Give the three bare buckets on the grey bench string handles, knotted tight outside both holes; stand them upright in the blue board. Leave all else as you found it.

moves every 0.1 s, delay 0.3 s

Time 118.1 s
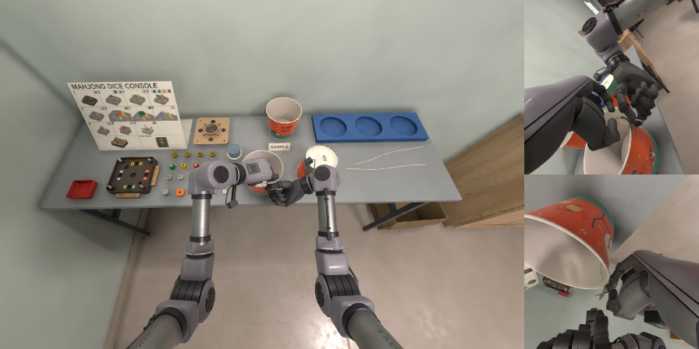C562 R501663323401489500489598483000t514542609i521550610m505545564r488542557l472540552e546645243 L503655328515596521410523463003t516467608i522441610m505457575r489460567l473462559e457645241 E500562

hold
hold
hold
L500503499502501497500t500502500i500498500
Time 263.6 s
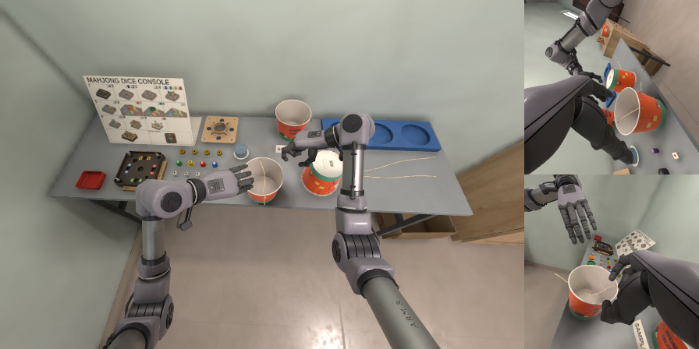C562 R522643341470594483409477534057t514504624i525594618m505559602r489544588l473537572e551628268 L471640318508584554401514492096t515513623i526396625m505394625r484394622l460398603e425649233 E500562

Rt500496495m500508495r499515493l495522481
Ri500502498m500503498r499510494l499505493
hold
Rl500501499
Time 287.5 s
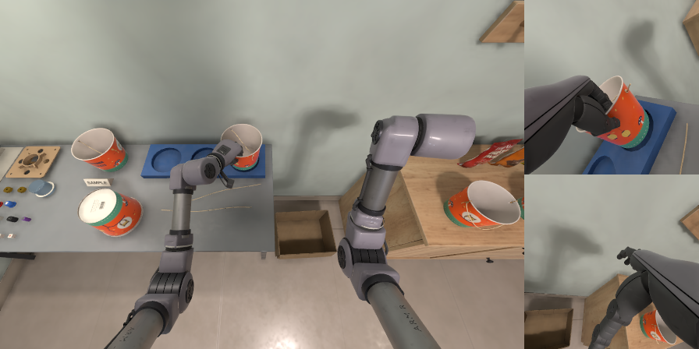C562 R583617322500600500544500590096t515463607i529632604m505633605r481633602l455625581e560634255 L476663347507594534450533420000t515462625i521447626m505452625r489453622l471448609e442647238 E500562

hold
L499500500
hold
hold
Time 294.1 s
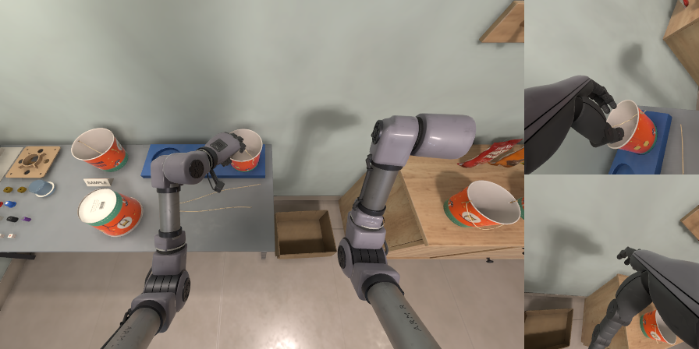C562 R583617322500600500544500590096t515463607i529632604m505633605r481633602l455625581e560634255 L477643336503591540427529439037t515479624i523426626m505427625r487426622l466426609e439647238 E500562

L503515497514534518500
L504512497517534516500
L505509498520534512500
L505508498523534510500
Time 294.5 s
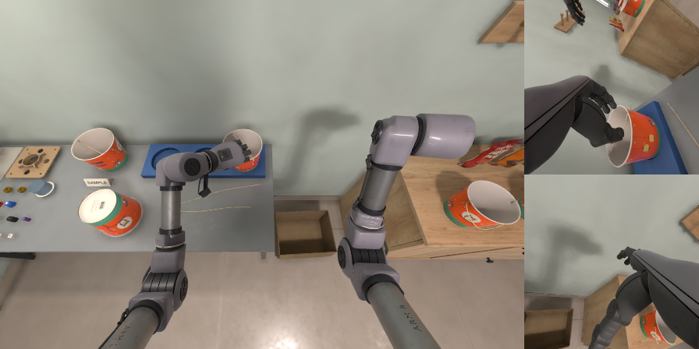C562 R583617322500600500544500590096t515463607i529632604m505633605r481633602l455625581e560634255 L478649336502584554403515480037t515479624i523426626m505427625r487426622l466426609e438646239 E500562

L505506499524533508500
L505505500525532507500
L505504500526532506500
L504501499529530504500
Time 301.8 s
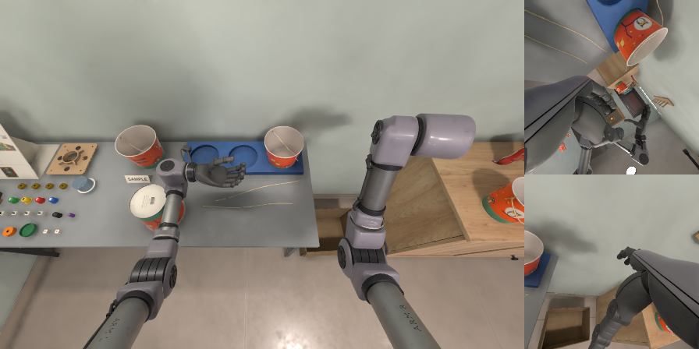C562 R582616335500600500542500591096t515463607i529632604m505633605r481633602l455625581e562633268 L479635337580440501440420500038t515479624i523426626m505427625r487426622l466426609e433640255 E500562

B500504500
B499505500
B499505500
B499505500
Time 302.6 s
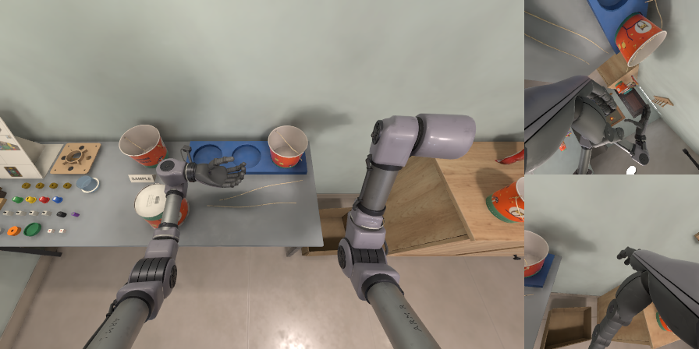C562 R584616331500600500545500589096t515463607i529632604m505633605r481633602l455625581e562633265 L481636335580440499440420502038t515479624i523426626m505427625r487426622l466426609e433641255 E500562

B499505500
B499505500
B500505500
B500506500
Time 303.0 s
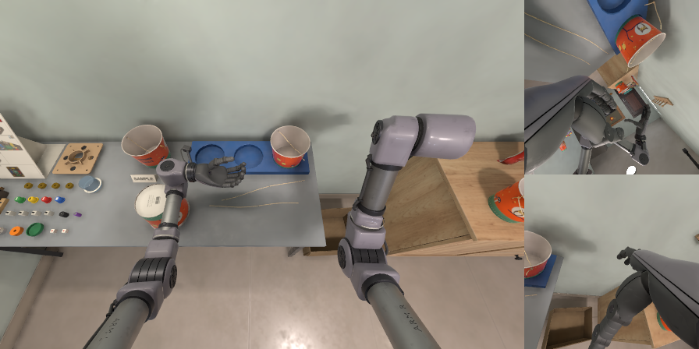C562 R581614329500600500543500590096t515463607i529632604m505633605r481633602l455625581e560631261 L478633330580440501440420500038t515479624i523426626m505427625r487426622l466426609e431639249 E500562

B499506500
B499505500
B499505500
B500505500
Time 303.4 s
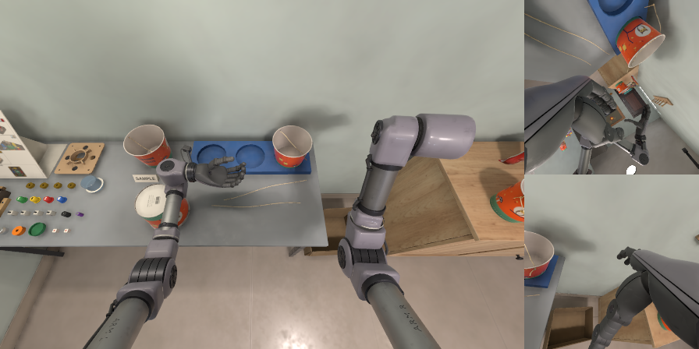C562 R582614328500600500543500590096t515463607i529632604m505633605r481633602l455625581e561631261 L479634331580440500440420501038t515479624i523426626m505427625r487426622l466426609e432639250 E500562

B500505500
B500505500
B499504500
B499504500
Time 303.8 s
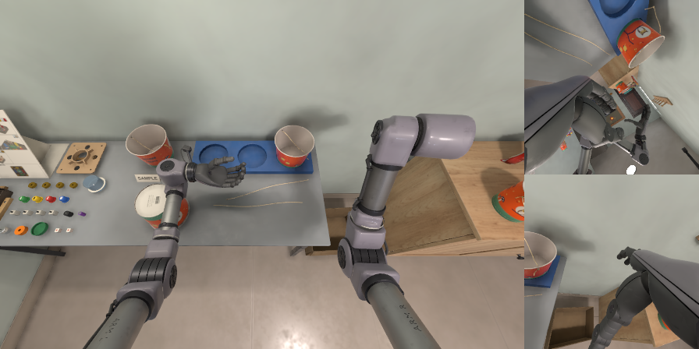C562 R582615328500600500543500590096t515463607i529632604m505633605r481633602l455625581e561631261 L479634331580440500440420501038t515479624i523426626m505427625r487426622l466426609e432639250 E500562

B500504500
B500504500
B500503500
B499503500
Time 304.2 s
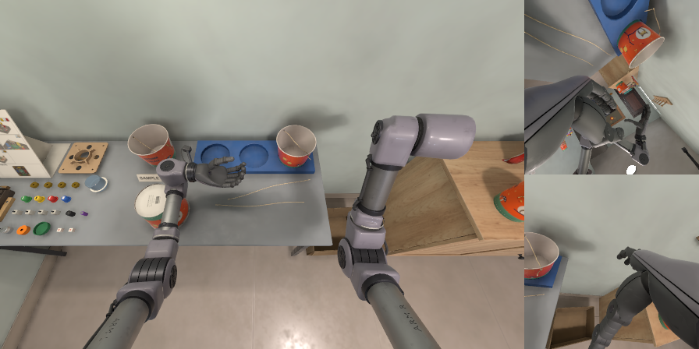C563 R583617326500600500544500590096t515463607i529632604m505633605r481633602l455625581e560634259 L480637330580440499440420501038t515479624i523426626m505427625r487426622l466426609e431642249 E500562

B500503500
hold
B500502500
hold
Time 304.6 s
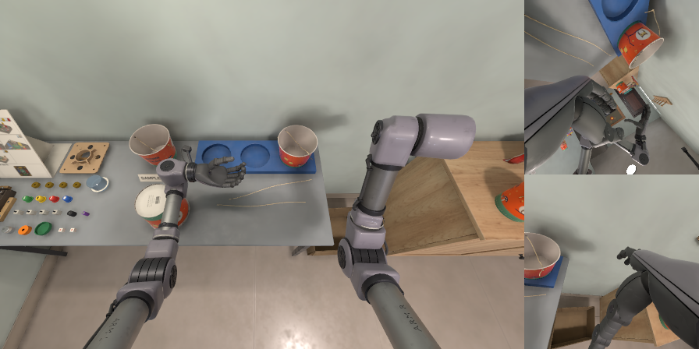C562 R581615330500600500543500590096t515463607i529632604m505633605r481633602l455625581e560632263 L478635332580440500440420500038t515479624i523426626m505427625r487426622l466426609e431640251 E500562

B499502500
hold
hold
hold
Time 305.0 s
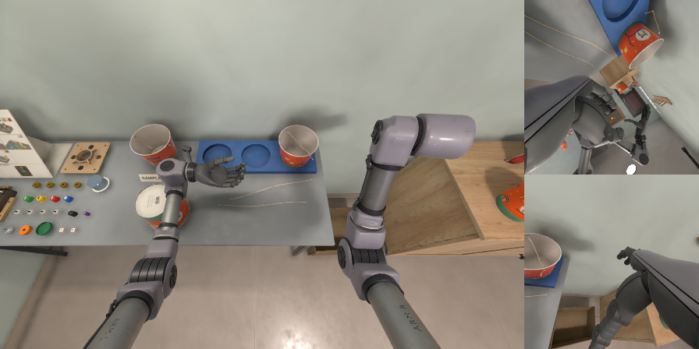C562 R581615330500600500543500590096t515463607i529632604m505633605r481633602l455625581e560632263 L478635332580440500440420500038t515479624i523426626m505427625r487426622l466426609e431640251 E500562

B500501500
B500502500
B500504500
B500506500
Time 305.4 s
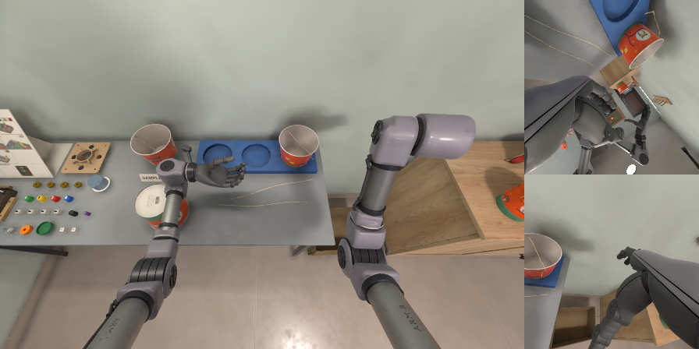C562 R581615330500600500543500590096t515463607i529632604m505633605r481633602l455625581e560632263 L479635333580440500440420500038t515479624i523426626m505427625r487426622l466426609e431640251 E500562

B499507500
B499508500
B499509500
B499510500
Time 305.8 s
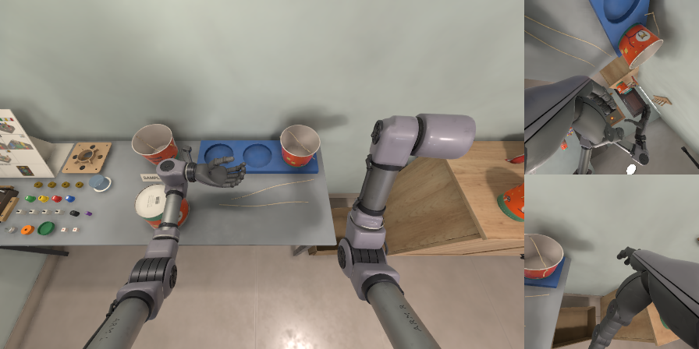C562 R580614330500600500543500590096t515463607i529632604m505633605r481633602l455625581e559631262 L478634332580440500440420500038t515479624i523426626m505427625r487426622l466426609e430639251 E500562

B499510500
B499510500
B499511500
B499510500
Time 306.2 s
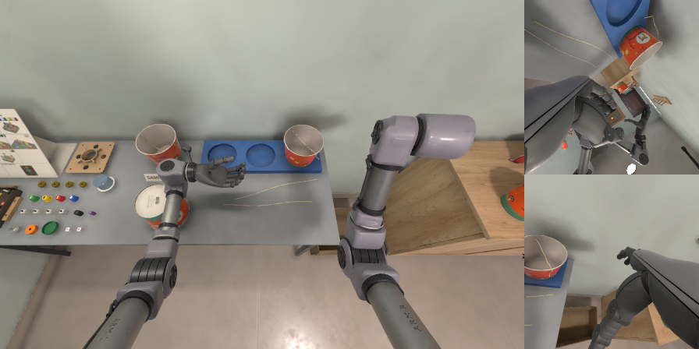C562 R582615329500600500543500590096t515463607i529632604m505633605r481633602l455625581e561632261 L479635330580440501440420500038t515479624i523426626m505427625r487426622l466426609e433640249 E500562

B499509500
B499508500
B499508500
B500507501
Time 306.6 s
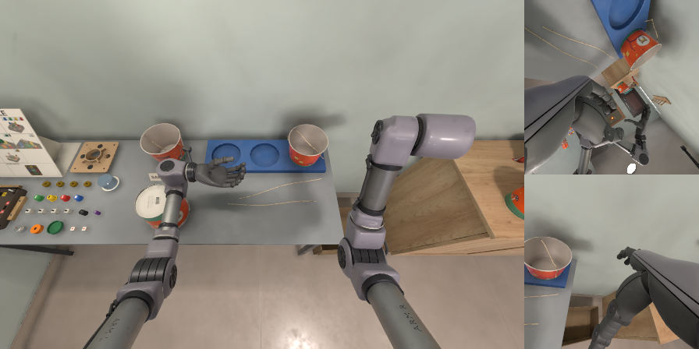C562 R582616327500600500544500590096t515463607i529632604m505633605r481633602l455625581e560632260 L479635330580440500440420501038t515479624i523426626m505427625r487426622l466426609e432640250 E500562

B500505501
B500503500
hold
B500501500
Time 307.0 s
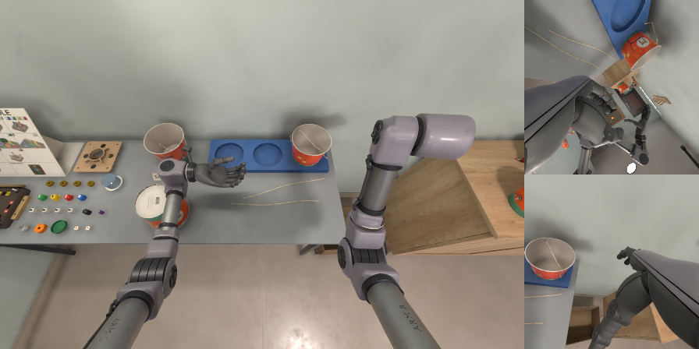C563 R580620326500600500545500589096t515463607i529632604m505633605r481633602l455625581e557637259 L477640331580440498440420502038t515479624i523426626m505427625r487426622l466426609e428645251 E500562

B500502500
B499503500
B499505500
L500501499 B499506500
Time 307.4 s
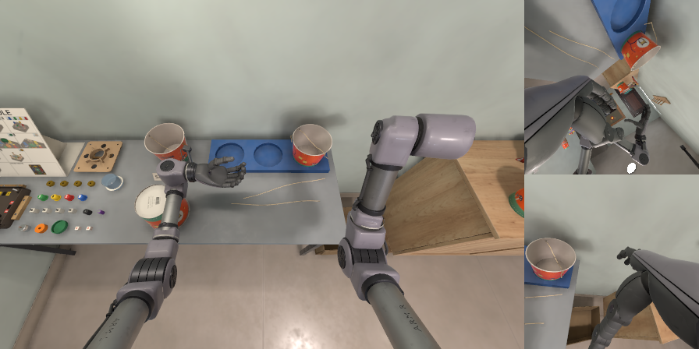C562 R580620326500600500545500589096t515463607i529632604m505633605r481633602l455625581e557637259 L477640331580440498440420502038t515479624i523426626m505427625r487426622l466426609e428645251 E500562

L499500500 B500499500
B501491500
B501486500
hold
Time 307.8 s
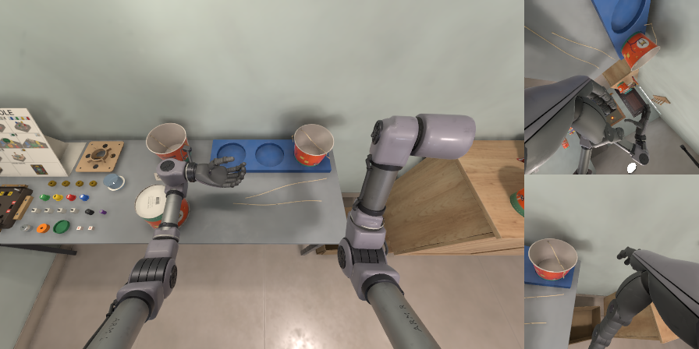C562 R583616327500600500544500590096t515463607i529632604m505633605r481633602l455625581e562633261 L480636331580440500440420501038t515479624i523426626m505427625r487426622l466426609e433641250 E500562

hold
L497500499
hold
hold
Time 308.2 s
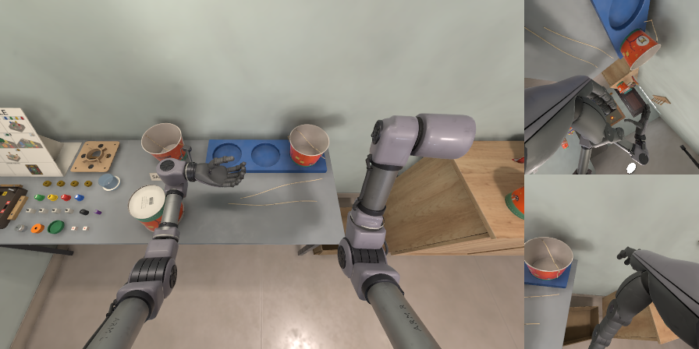C562 R585614331500600500543500590096t515463607i529632604m505633605r481633602l455625581e563631264 L482633334580440500440420501038t515479624i523426626m505427625r487426622l466426609e434639253 E500562

hold
hold
hold
hold
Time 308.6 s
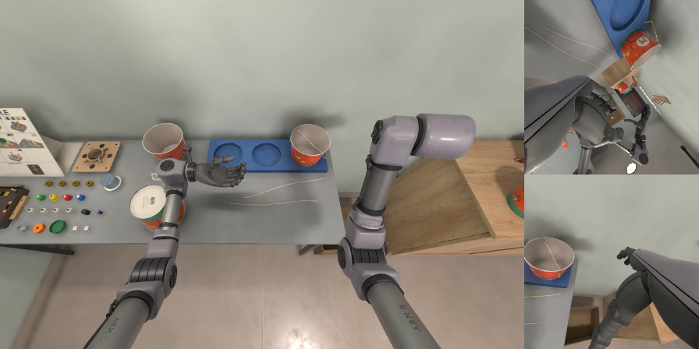C562 R585614331500600500543500590096t515463607i529632604m505633605r481633602l455625581e563631264 L482633334580440500440420501038t515479624i523426626m505427625r487426622l466426609e434639253 E500562

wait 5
L500499500
L501496500
L503491500
L504482500
L503473500
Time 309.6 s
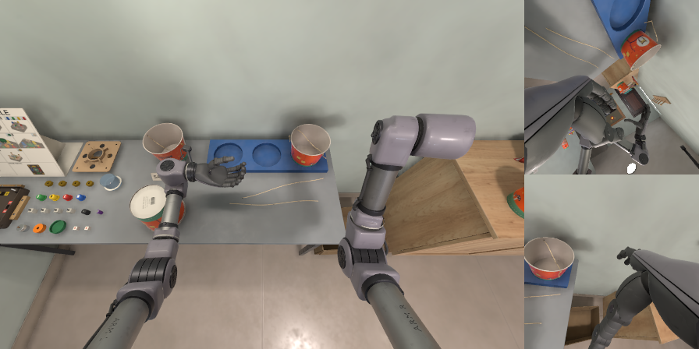C562 R585614331500600500543500590096t515463607i529632604m505633605r481633602l455625581e563631264 L482633334580440500440420501038t515479624i523426626m505427625r487426622l466426609e434639253 E500562

L500470500
L497470500
L496478500
L497485500
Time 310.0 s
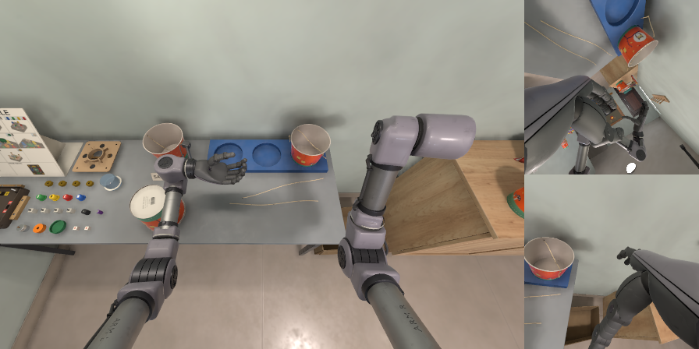C562 R585614331500600500543500590096t515463607i529632604m505633605r481633602l455625581e563631264 L483624334580440500440420501038t515479624i523426626m505427625r487426622l466426609e434639253 E500562

L499493500
hold
L500500500
hold
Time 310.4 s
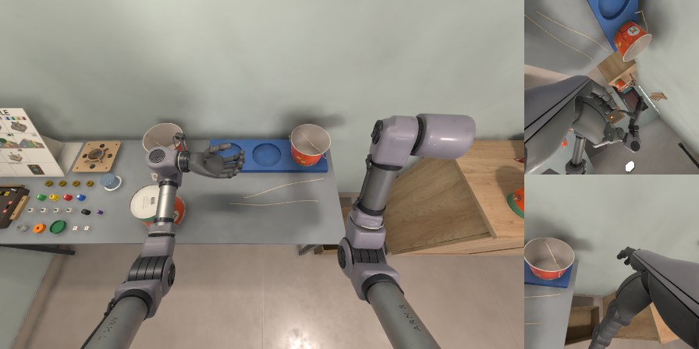C562 R585614331500600500543500590096t515463607i529632604m505633605r481633602l455625581e563631264 L482617334580441500441420501038t515479624i523426626m505427625r487426622l466426609e433638254 E500562

hold
B500503500
B499509500
B498517500
B497523500
B496530500
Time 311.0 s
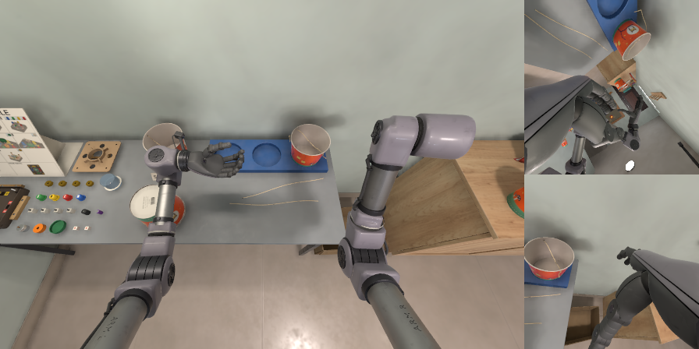C562 R584614331500600500543500590096t515463607i529632604m505633605r481633602l455625581e562631264 L481616334580440500440420501038t515479624i523426626m505427625r487426622l466426609e432638254 E500562

B495536500
B495541500
B494547500
B494552500
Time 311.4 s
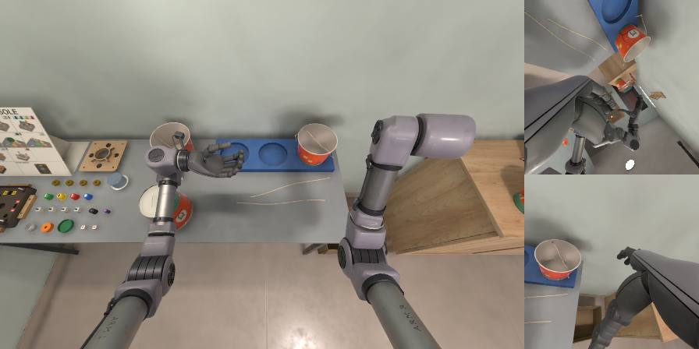C562 R582616327500600500544500590096t515463607i529632604m505633605r481633602l455625581e559632260 L479617330580440499440420501038t515479624i523426626m505427625r487426622l466426609e429639251 E500562

B493558500
B493561500
B492564500
B492567500
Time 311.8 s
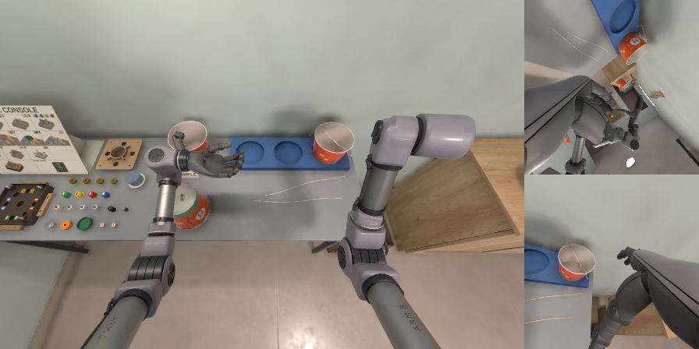C561 R575617334500600500544500590096t515463607i529632604m505633605r481633602l455625581e550634267 L472619337580440500440420501038t515479624i523426626m505427625r487426622l466426609e420641257 E500562

B491569500
B491572500
B491574501
B491573501
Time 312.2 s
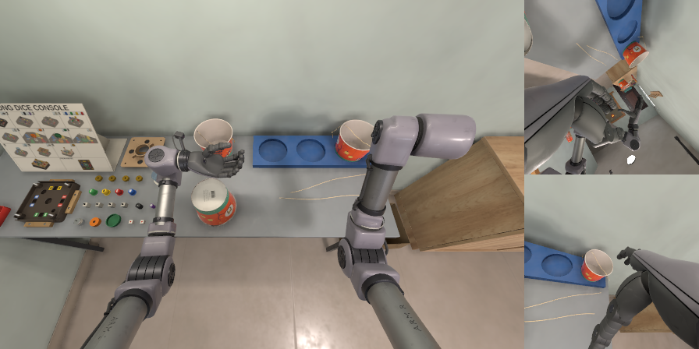C563 R572617325500600500542500591096t515463607i529632604m505633605r481633602l455625581e548634257 L470619326580440501440420500038t515479624i523426626m505427625r487426622l466426609e418641245 E500562

B491573500
B491574500
B491572500
B491571500
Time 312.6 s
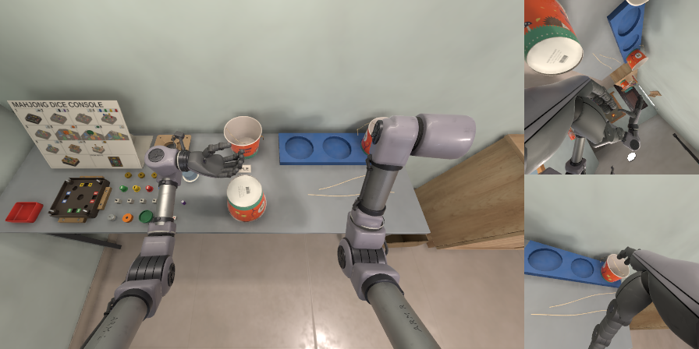C562 R578616328500600500544500590096t515463607i529632604m505633605r481633602l455625581e557633261 L476618331580440500440420501038t515479624i523426626m505427625r487426622l466426609e427640252 E500562

B492567500
B492565500
B492561500
B493556500
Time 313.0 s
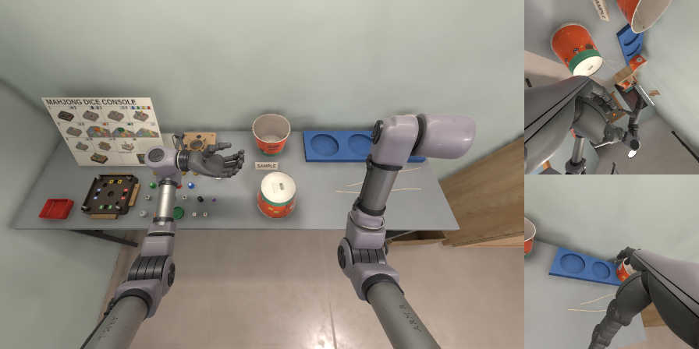C562 R579613328500600500543500590096t515463607i529632604m505633605r481633602l455625581e557630261 L476615331580440500440420500038t515479624i523426626m505427625r487426622l466426609e428637251 E500562

B494551500
B495546500
B495542500
B495536500
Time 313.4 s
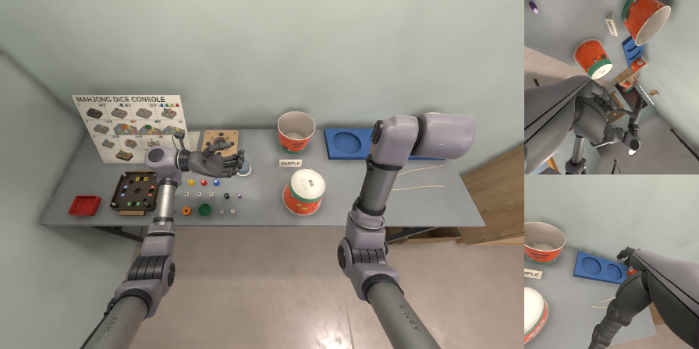C562 R578617327500600500543500590096t515463607i529632604m505633605r481633602l455625581e555634259 L476619328580440501440420500038t515479624i523426626m505427625r487426622l466426609e425641248 E500562

B496530500
B497523500
B498516500
B499510500
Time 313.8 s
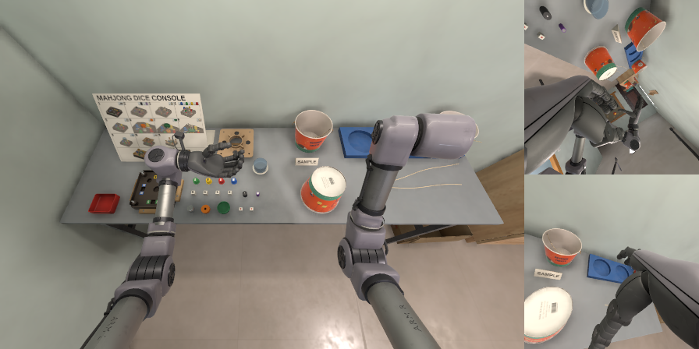C562 R582614329500600500543500590096t515463607i529632604m505633605r481633602l455625581e559631262 L479616332580440500440420501038t515479624i523426626m505427625r487426622l466426609e429638252 E500562

hold
hold
hold
hold
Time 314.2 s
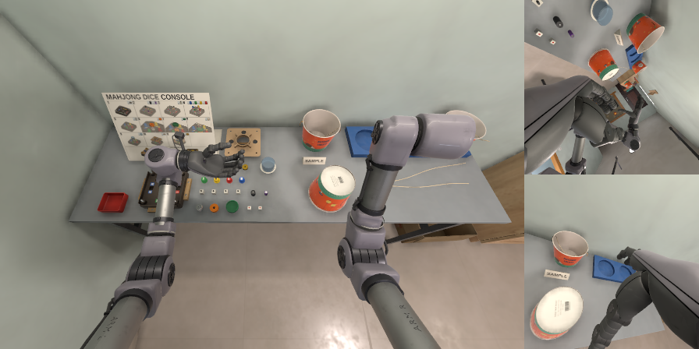C562 R581615329500600500544500590096t515463607i529632604m505633605r481633602l455625581e559631262 L478616331580440500440420501038t515479624i523426626m505427625r487426622l466426609e429638252 E500562

hold
R498505500t499500500i500498503m500498503r500497503l501498503
R496512501500499500500t499502502i500499501m500499501
R492523501500498500500t500504504i500497502m500498501
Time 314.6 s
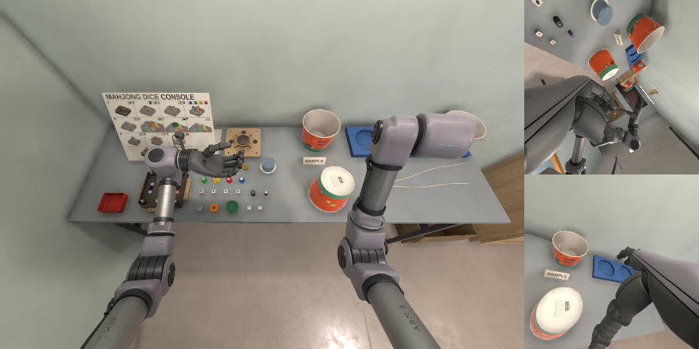C562 R581615329500600500544500590096t515463607i529632604m505633605r481633602l455625581e559631262 L479616332580440500440420501038t515479624i523426626m505427625r487426622l466426609e430638252 E500562

R489531502500497500500t500499499i500498501m500498501
R487537502500496500500t500498498
R486539503500496500500
R486540503500496500500m500500501
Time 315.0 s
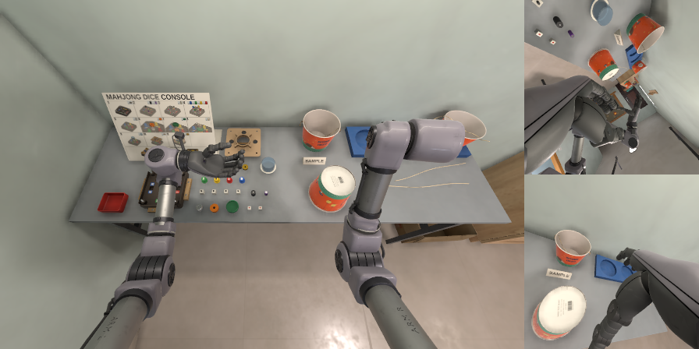C562 R579621329500600500542500591096t515466610i529630606m505632607r481630605l455623584e556636257 L479616332580440500440420501038t515479624i523426626m505427625r487426622l466426609e430638252 E500562

R486539503500497500500
R487538502500497500500
R488536502500497500500
R491526502500497500500
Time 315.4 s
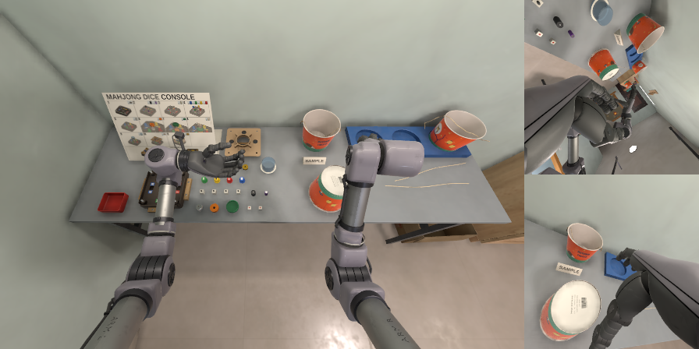C562 R573638330500600500536500593096t515463607i529629607m505631608r481630605l455623584e550642247 L479616332580440500440420501038t515479624i523426626m505427625r487426622l466426609e430638252 E500562

R495515501
R498507501
hold
hold
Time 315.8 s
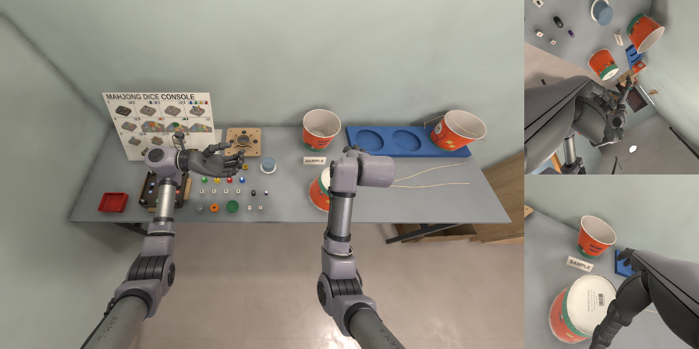C562 R568651331500600499533501594096t515463607i529629607m505631608r481630605l455623584e546645242 L478617331580440500440420501038t515479624i523426626m505427625r487426622l466426609e429639252 E500562

hold
R500506500
R500513500
R501521500
R501525500
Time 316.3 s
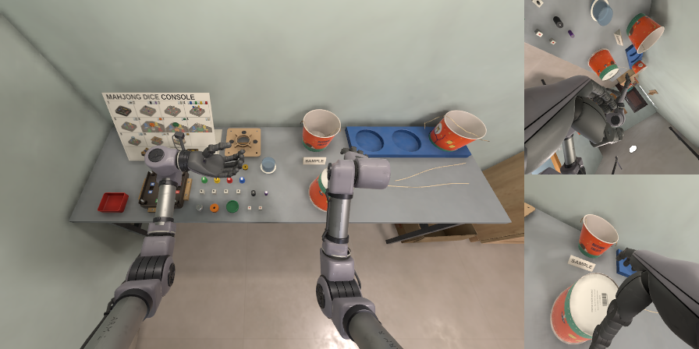C562 R568652331500600500533500595096t515463607i529629607m505631608r481630605l455623584e547645241 L479616332580440500440420501038t515479624i523426626m505427625r487426622l466426609e430638252 E500562

R501523500
R500518500
R500512500
R500507500
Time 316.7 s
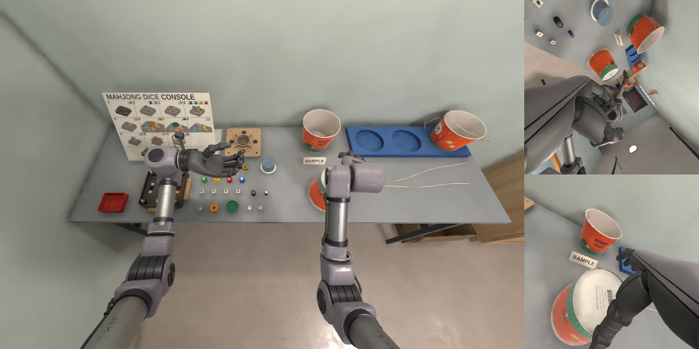C562 R568660331500600500533500595096t515463607i529629607m505631608r481630605l455623584e547647238 L479616332580440500440420501038t515479624i523426626m505427625r487426622l466426609e430638252 E500562

hold
hold
hold
R500500500t500504503i500497503m500496504r500496503l501497504
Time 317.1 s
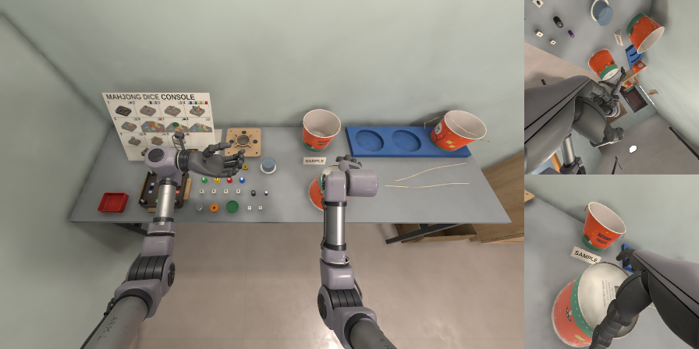C562 R568666331500600500533500595096t515463607i529629607m505631608r481630605l455623584e547648235 L479616332580440500440420501038t515479624i523426626m505427625r487426622l466426609e430638252 E500562

Rt500507506i499494506m500492506r501492506l501494507
Rt500510509i499491508m500490508r501489509l502491509
Rt500511508i499489508m500489508r501489509l502490509
Rt500506505i499489508m500489508r501489508l502490508
Rt500498498i499489507m500494504r501489507l502490508
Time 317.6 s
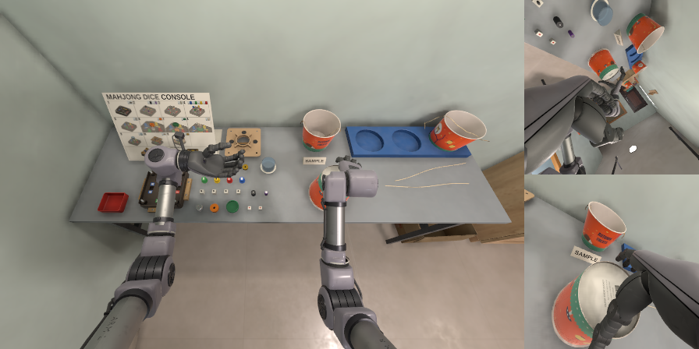C562 R569666331500600500533500595096t515468611i528626611m505625613r482625609l456619589e547648235 L479616332580440500440420501038t515479624i523426626m505427625r487426622l466426609e430638252 E500562

Rt500500499i500500499m500499499r500497502l500498502
Rt500505502i500501498
Ri501504497
Rt500506504i500498501m500498501r500499500l500500499
